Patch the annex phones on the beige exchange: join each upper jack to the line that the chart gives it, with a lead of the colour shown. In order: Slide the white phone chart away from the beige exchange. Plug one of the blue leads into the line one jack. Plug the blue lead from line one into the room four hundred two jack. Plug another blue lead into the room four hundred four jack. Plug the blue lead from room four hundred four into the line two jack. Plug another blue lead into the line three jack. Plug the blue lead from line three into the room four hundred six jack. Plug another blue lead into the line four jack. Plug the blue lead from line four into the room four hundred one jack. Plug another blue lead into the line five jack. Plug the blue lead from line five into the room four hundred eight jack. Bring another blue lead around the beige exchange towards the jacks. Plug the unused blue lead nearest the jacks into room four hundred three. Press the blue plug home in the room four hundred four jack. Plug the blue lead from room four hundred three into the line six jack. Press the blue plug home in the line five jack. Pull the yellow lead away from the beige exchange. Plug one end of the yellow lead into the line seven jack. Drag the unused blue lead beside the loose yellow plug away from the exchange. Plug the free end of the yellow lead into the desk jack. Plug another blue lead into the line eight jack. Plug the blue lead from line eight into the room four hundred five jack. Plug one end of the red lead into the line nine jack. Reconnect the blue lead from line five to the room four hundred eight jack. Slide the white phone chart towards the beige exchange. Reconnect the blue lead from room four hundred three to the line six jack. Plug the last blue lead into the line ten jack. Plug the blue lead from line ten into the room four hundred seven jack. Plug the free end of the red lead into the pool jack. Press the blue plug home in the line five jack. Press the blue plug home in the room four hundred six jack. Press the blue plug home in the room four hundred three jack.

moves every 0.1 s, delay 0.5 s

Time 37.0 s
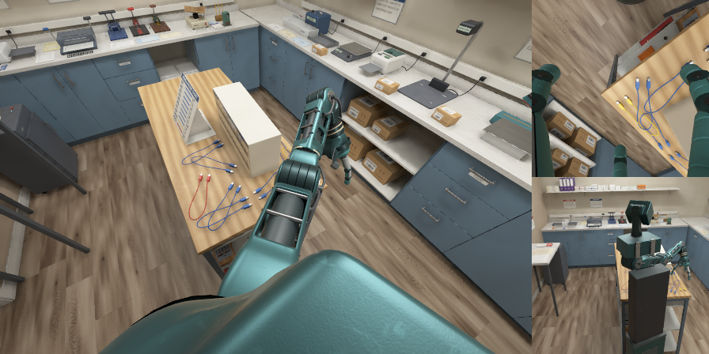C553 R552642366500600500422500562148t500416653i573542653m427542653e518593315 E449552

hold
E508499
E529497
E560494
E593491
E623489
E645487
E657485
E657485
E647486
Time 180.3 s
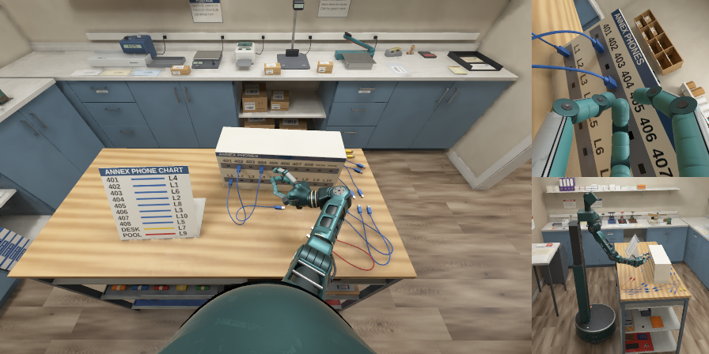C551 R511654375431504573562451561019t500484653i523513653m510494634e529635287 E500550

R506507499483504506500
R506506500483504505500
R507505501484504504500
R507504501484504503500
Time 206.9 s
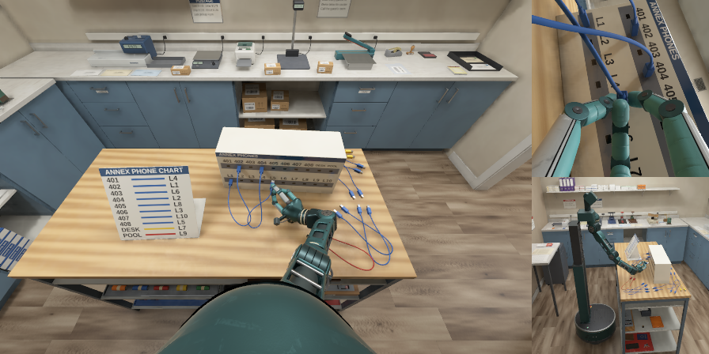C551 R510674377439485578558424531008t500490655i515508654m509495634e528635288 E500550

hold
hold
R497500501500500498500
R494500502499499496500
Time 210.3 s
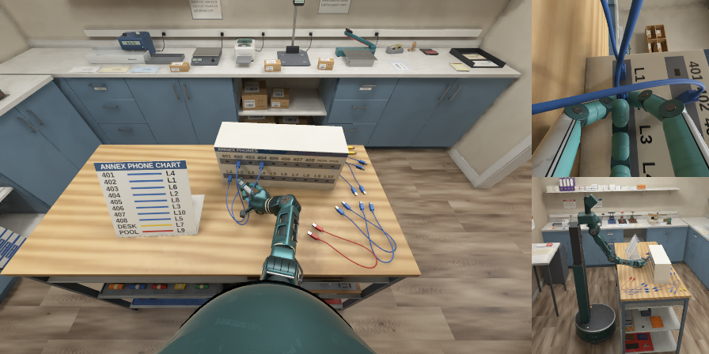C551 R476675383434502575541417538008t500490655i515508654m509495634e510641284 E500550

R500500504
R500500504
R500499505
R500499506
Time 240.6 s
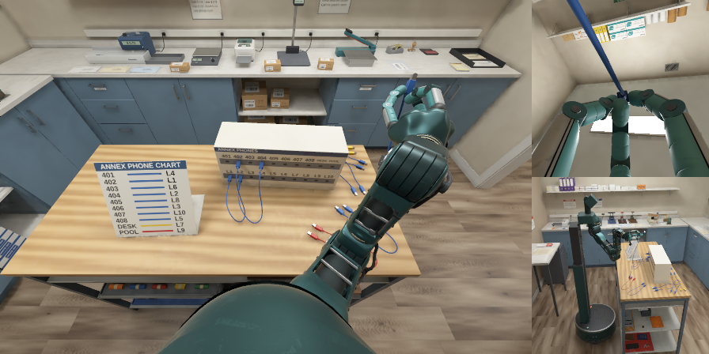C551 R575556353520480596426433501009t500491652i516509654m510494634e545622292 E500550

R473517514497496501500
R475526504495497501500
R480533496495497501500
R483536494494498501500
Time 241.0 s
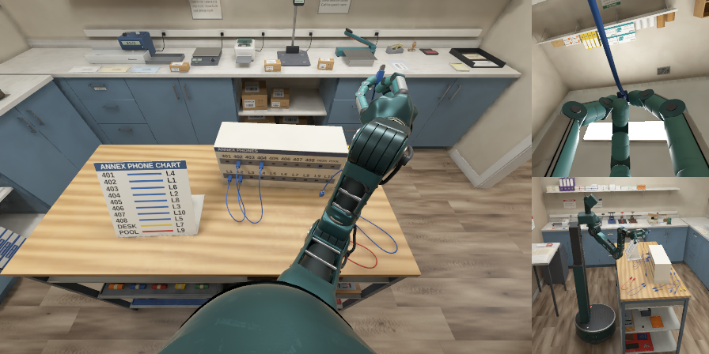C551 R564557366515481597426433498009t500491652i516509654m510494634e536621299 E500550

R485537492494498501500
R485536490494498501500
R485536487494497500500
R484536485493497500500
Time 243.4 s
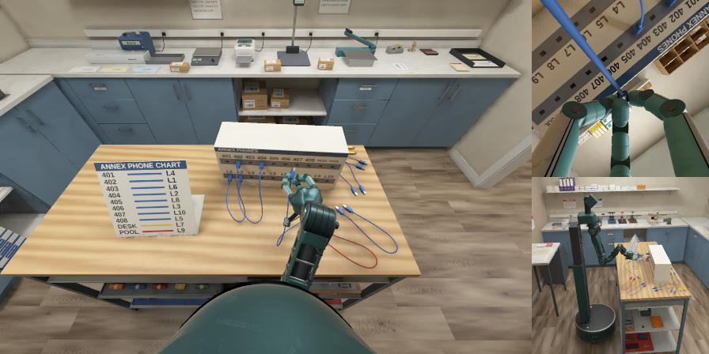C551 R524635358478520596466406511009t500491652i516509654m510494634e511650260 E500550

R493521508497495516500
R493521509497495517500
R493521511497495517500
R492520512497495516500
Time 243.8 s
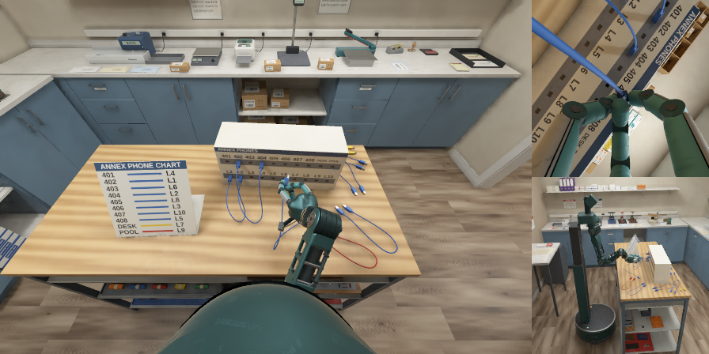C551 R520645359467518593489402515009t500492652i516509654m510494634e511651258 E500550

R493519513497495516500
R494517514497495516500
R495516515497495517500
R495514515497495517500
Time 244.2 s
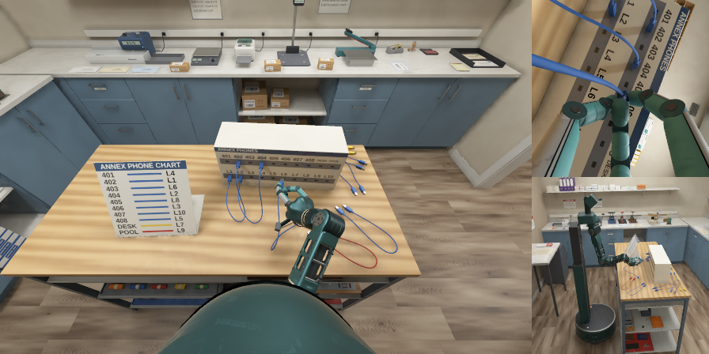C551 R517654362457513589511403519009t500492652i516509654m510494634e512650259 E500550

R496513516497496517500
R496512516497496516500
R496509512498497512500
R498505507498498507500
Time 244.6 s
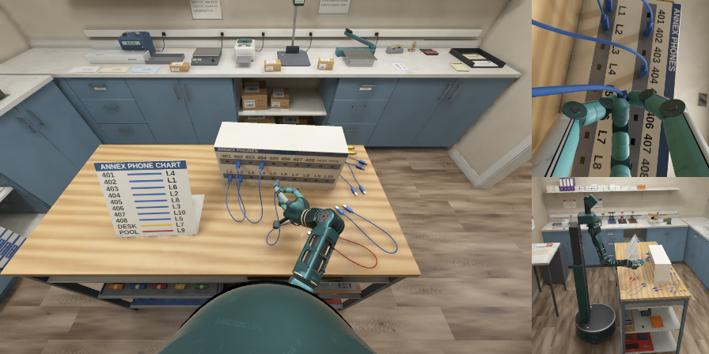C551 R514661367449505586532409525009t500492652i516509654m510494634e516648265 E500550

R499502503499499503500
hold
hold
hold
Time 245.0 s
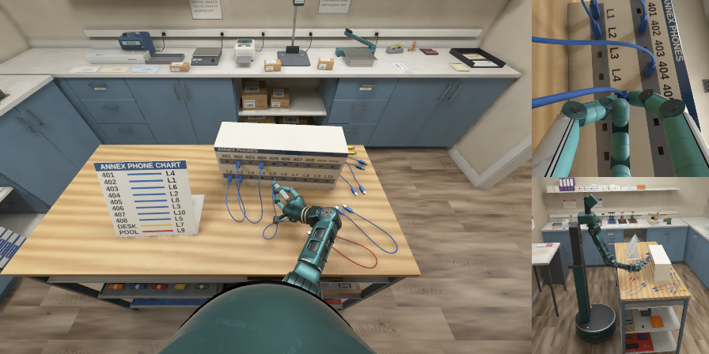C551 R511667374443495582552420531009t500492652i516509654m510494634e521643275 E500550

R497504502499498501500
R493508503499496502500
R488512505498494502500
R483514506498494502500
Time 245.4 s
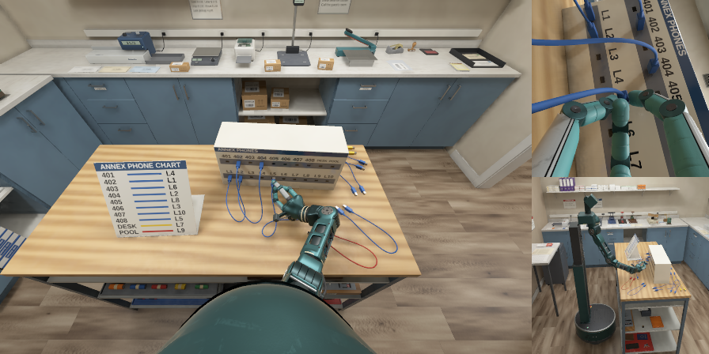C551 R511668376442492581556424533009t500492652i516509654m510494634e523641279 E500550

R479512506498495501500
R476509504
R474506503499499500500
R474504502
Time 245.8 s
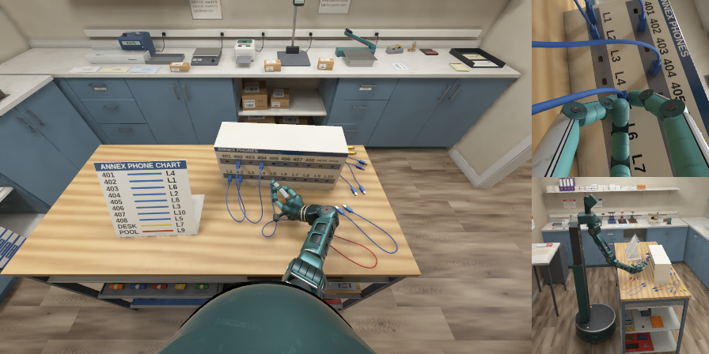C551 R509669376440492579556425535009t500492652i516509654m510494634e524640282 E500550

R475503504
R477503506
R483502507
R490501505
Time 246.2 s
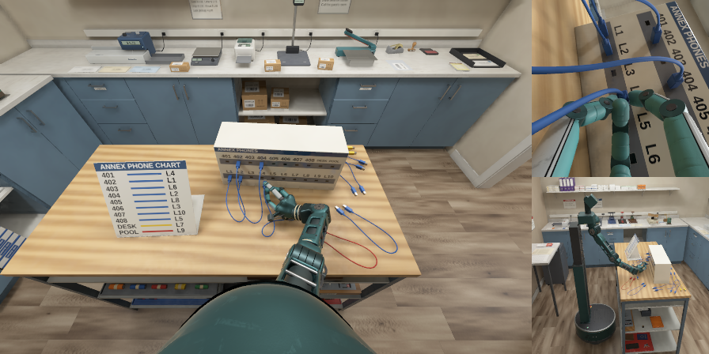C551 R501674378435492576555427540009t500492652i516509654m510494634e524636288 E500550

R495500503
hold
R500499500
hold
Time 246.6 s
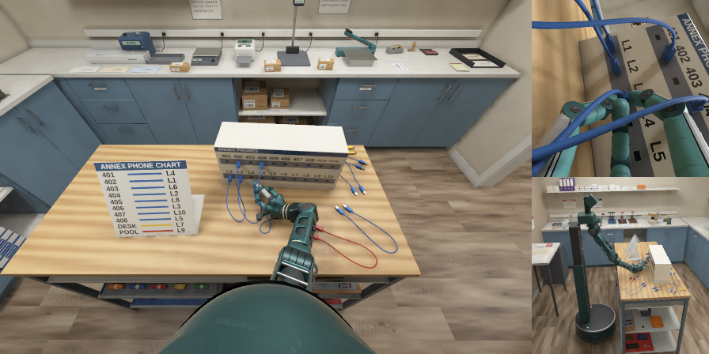C551 R491676380435492575555427541009t500492652i516509654m510494634e519637288 E500550

hold
hold
hold
R500499500e499506497
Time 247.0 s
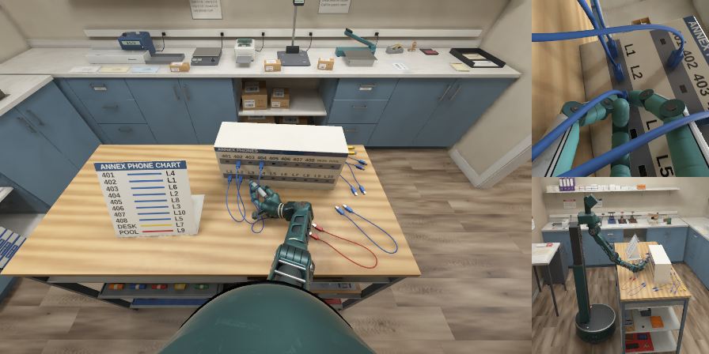C551 R488676381435493575555427541009t500492652i516509654m510494634e517637289 E500550

Re498513494
Re497520492
Re498521492
R500500500e498519494
R500500500e499514496
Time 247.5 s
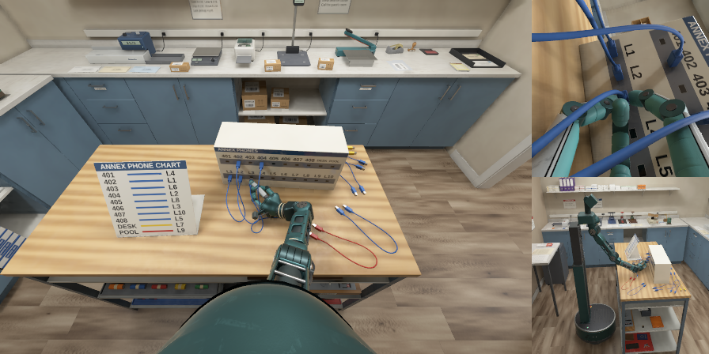C551 R488676381435493575555427541009t500492652i516509654m510494634e517637289 E500550

hold
hold
hold
hold
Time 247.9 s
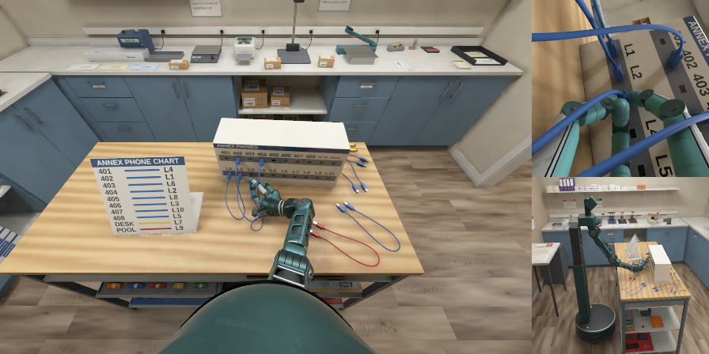C551 R488670382435493575555427541009t500492652i516509654m510494634e517638286 E500550

R500499501501500499500
R499498502
R499499503500501499500
R500500503
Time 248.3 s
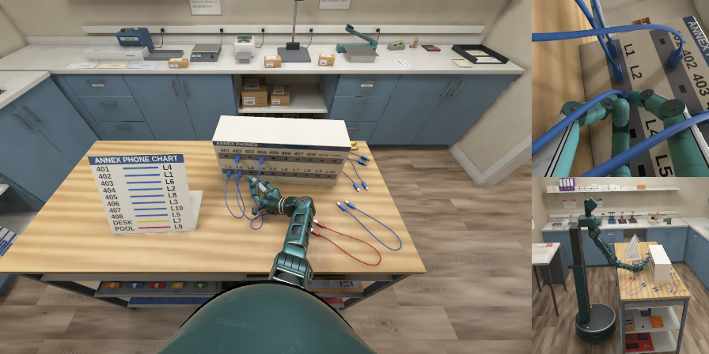C551 R488668381435493575555427541009t500492652i516509654m510494634e516640285 E500550

R501500503
R501500503
R500500504
R500500504
R500500505
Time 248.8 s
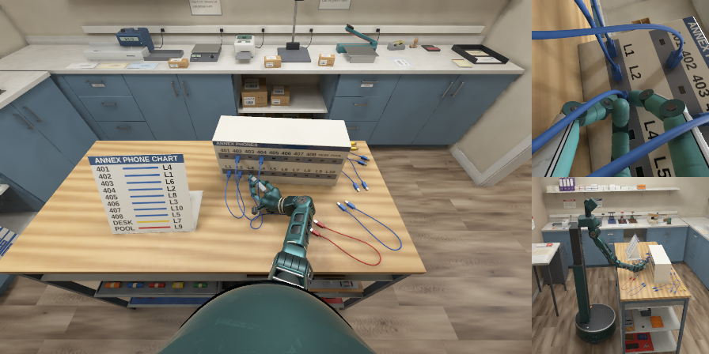C551 R488668382435493576555426540009t500492652i516509654m510494634e516639285 E500550

R500501505
R500500505
hold
R500500503
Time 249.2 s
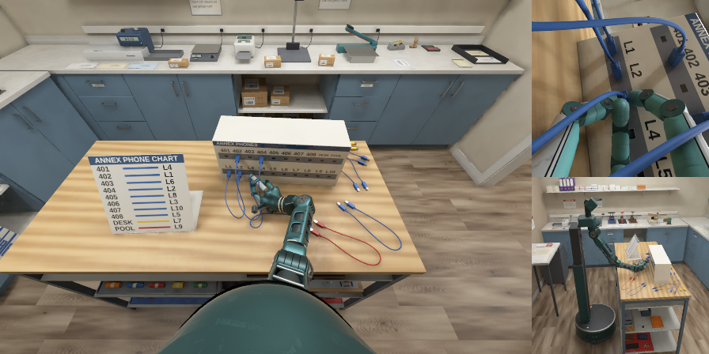C551 R488668383435493576555426540009t500492652i516509654m510494634e516639287 E500550

hold
R500500503500500500500
hold
hold
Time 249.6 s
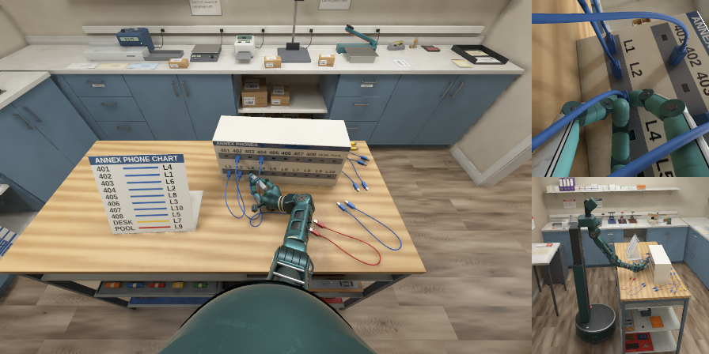C551 R488668385435493576555426540009t500492652i516509654m510494634e517637289 E500550

Rt500493500i504502500
Rt500488499i507504500
Rt500488498i509505500
Rt500493500i506503500
Rt500502501i501500499
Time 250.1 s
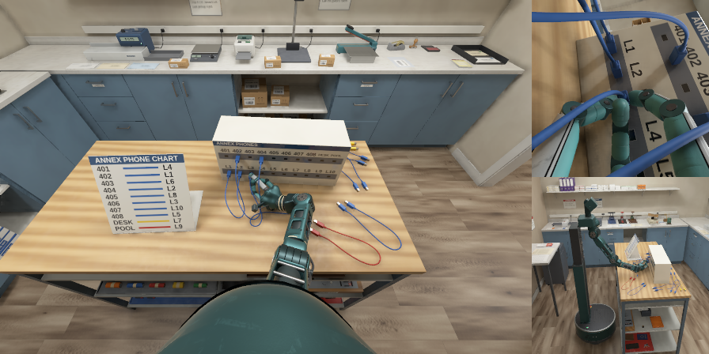C551 R488668385435493575554426540009t500492652i516509654m510494634e517637289 E500550

Rt500505502i498499499
Rt500506501i498499499
hold
hold
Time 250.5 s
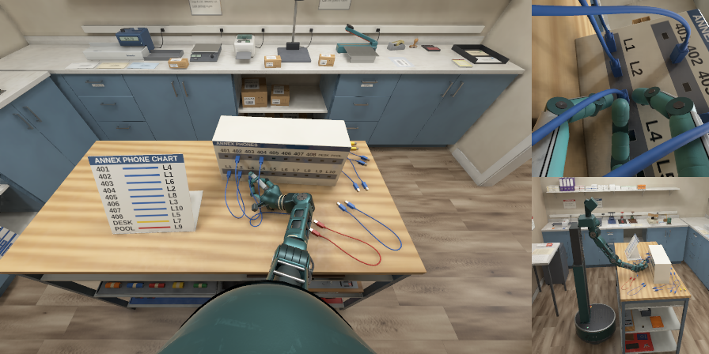C551 R488668385435493576555426540022t500480651i523513654m510494634e517637289 E500550

hold
R499500496
R498499493
R497499492
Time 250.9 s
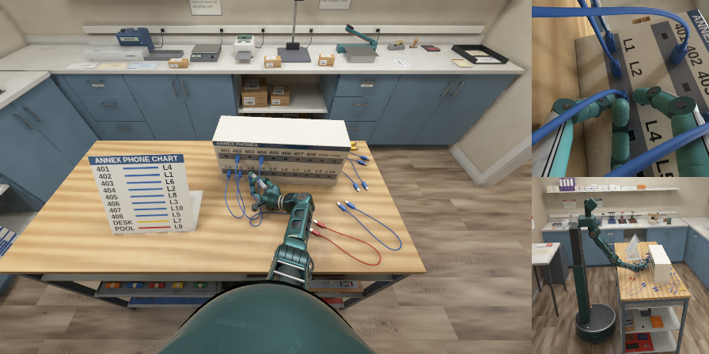C551 R488668385435493576555426540018t500485653i522513653m510494634e517637289 E500550

R497500494
R498500496
hold
R500500500
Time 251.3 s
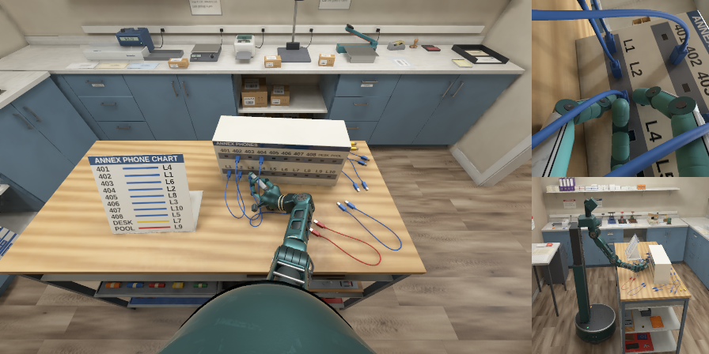C551 R487668384435493576555426540017t500486653i522513653m510494634e517637288 E500550

hold
hold
hold
Rt500506500i492495500
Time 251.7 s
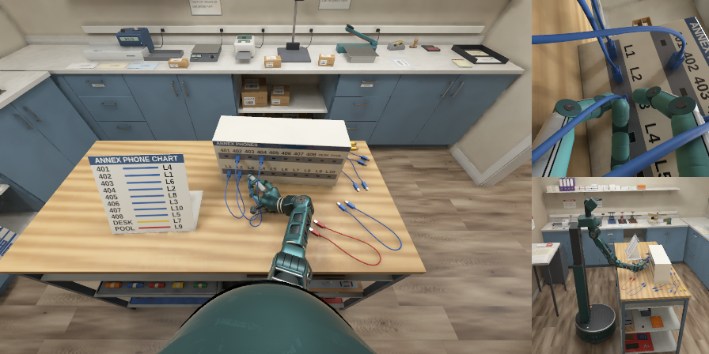C551 R487668382435493576555426540017t500486653i522513653m509495634e516640285 E500550

Ri487493498
Ri487492497
Rt500504499i485492494
Rt500506498i484491492
Rt500508496
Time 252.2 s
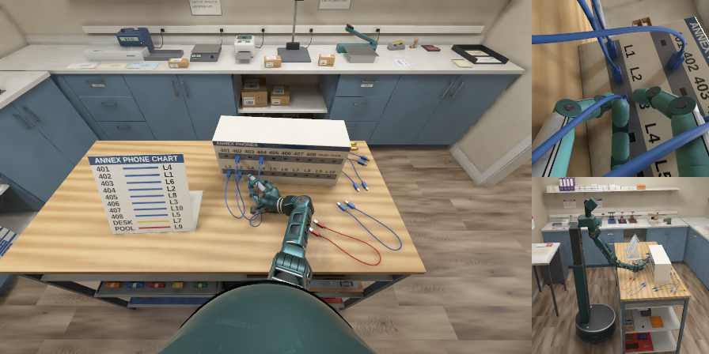C551 R487668382435493576555426540017t500486653i522513653m509495634e516640285 E500550

Rt500510494
Rt500512493
Rt500512492
R500500501t500513492
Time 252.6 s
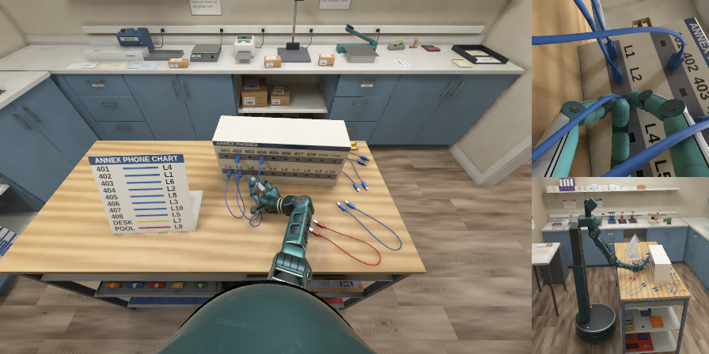C551 R487668382435493576555426540008t500489654i514508653m509495634e516640285 E500550

hold
hold
R500500503
R500500504
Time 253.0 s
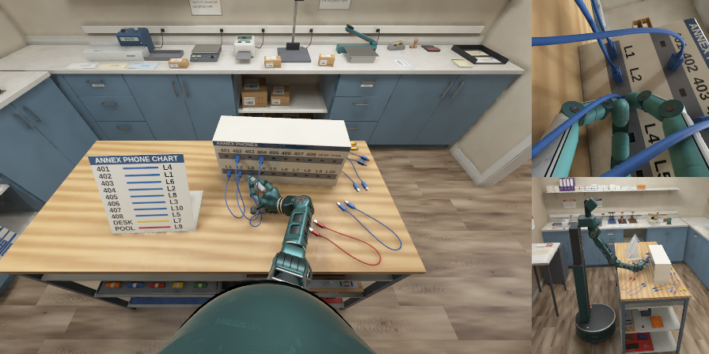C551 R487668382435493576554426540007t500491653i513508653m509495634e516640285 E500550

R501500505
R501500506
R501500507
R501501508t500500501
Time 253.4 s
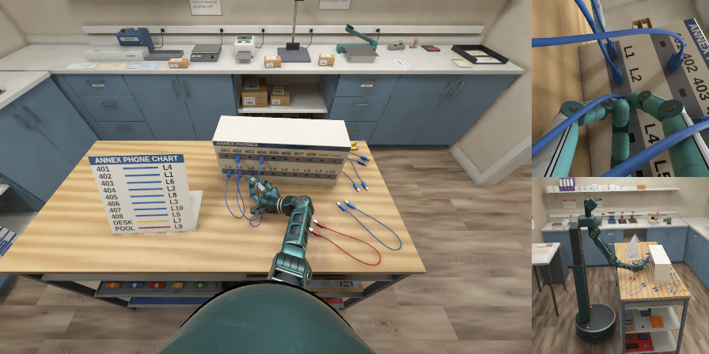C551 R487668382435493575554426540006t500491652i513507653m509495634e515640285 E500550

R502500508t500500502
R502500508t500502502
Rt500504500
Rt500506498
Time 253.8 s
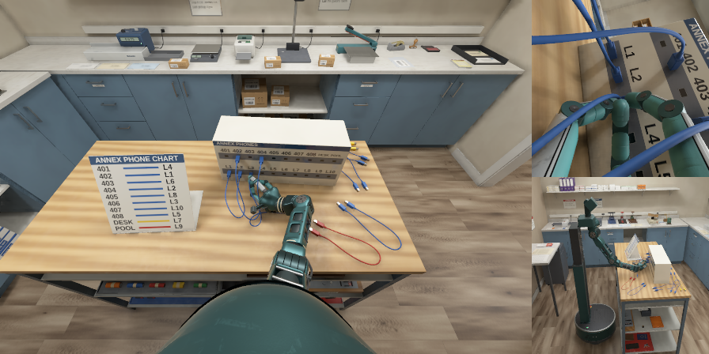C551 R487668383434493575554426540006t500491652i513507653m509495634e516639287 E500550

Rt500507496
hold
hold
hold
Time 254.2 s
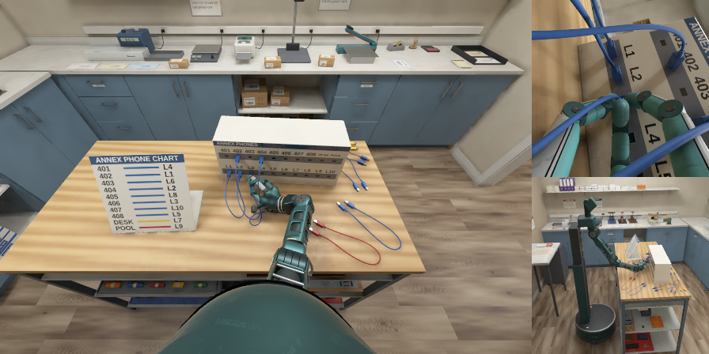C551 R487668384434493575554426541007t500490654i513507653m509495634e516638288 E500550

R502499506
R503499506
hold
hold
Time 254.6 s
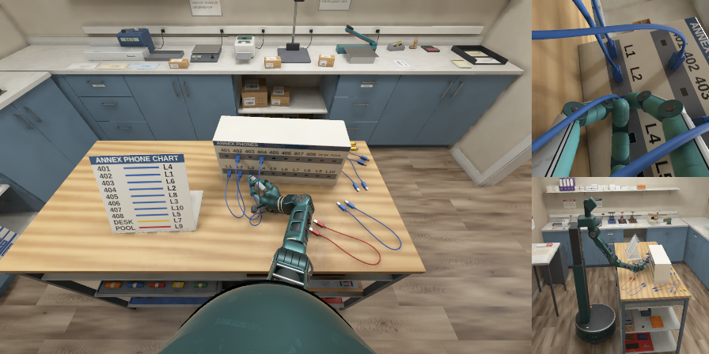C551 R487668384434493575554426541007t500491653i513507653m509495634e516638288 E500550

hold
hold
R501499504
R501499503
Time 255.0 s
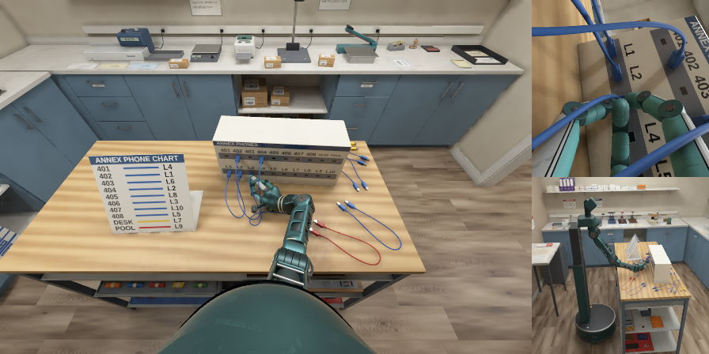C551 R487668384434493575554426541007t500490653i512507653m509495634e516638288 E500550

R500499501
R500498499
R500499499
hold
hold
